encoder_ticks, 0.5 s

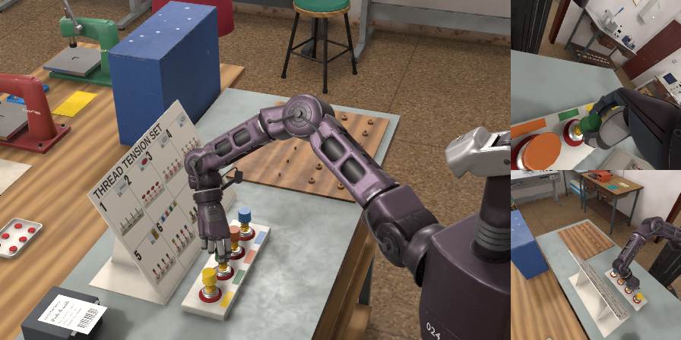R joints 2 116 -50 78 -10 74 54, 267 -514 85, 0 0 -100, 33 95 0, 27, tips 12 19 104, 20 58 106, 5 59 105, -8 34 55, -18 33 50. Torso joints 607. Base. Camera 860 538 1127, -45 -69 -57, -83 56 -2
2066,3373,1474,2938,1936,2885,2660,27,12,19,104,20,58,106,5,59,105,-8,34,55,-18,33,50,607,0,0,2048

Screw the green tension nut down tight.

2174,3490,1282,3164,2184,2510,2867,6,16,49,93,18,43,100,5,47,100,-8,34,51,-17,33,46,607,0,0,2048
